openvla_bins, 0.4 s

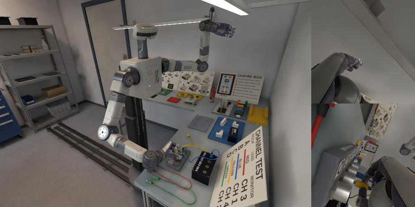R 154 295 870, 96 24 13, 0 -47 88, 1, tips 17 35 106, 18 57 107, 6 45 63, -10 43 56, -22 42 51. L 418 -462 907, -26 55 -79, -96 -21 17, 96, tips 15 12 123, 21 -106 124, 4 -106 125, -13 -107 122, -28 -104 102. Base. Camera 722, -6 -90 -43

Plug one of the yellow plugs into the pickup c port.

129 135 131 128 128 128 0 128 128 128 128 128 128 128 128 128 128 128 128 128 128 128 128 128 128 128 128 128 255 128 128 128 128 128 128 128 128 128 128 128 128 128 128 128 128 128 128
